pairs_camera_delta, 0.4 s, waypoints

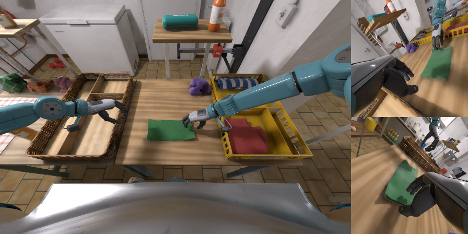R 90 48 614, -10 52 85, -98 -18 0, 46, tips 15 16 124, 21 78 126, 4 77 125. L -246 4 529, 30 54 79, -63 74 -26, 26, tips 15 -27 125, 21 -67 126, 4 -67 126. Base. Head 0 57. Camera 581, 0 -54 -84

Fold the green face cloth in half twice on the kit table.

R: position x=-4 y=+11 z=+15 rotation rx=+0.4 ry=-1.2 rz=+0.6 grip=-2 thumb thumb_x=-1 thumb_y=+0 thumb_z=+0 index index_x=+0 index_y=-2 index_z=+0 middle middle_x=+0 middle_y=+0 middle_z=+0 | L: position x=+0 y=+0 z=+0 grip=+1 thumb thumb_x=+0 thumb_y=+0 thumb_z=+0 index index_x=+0 index_y=+0 index_z=+0 middle middle_x=+0 middle_y=+0 middle_z=+0 | base forward=+0 left=+0 turn_left=+0.0
